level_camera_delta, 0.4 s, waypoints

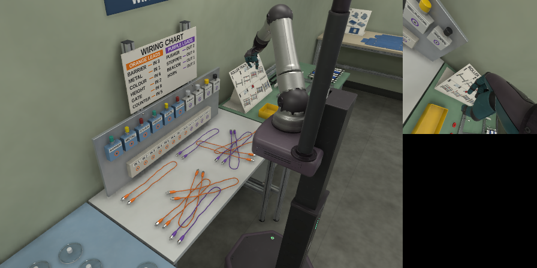R 306 684 1661, 34 92 17, -66 11 74, 17, tips 15 24 125, 16 68 126, 6 44 75, -10 40 67, -21 39 60. Base. Camera 1055, 0 58 82, 100 0 0

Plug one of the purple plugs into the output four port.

R454669445516475488501t500500500i500500500m500500499r500500500l501500500 B500500500
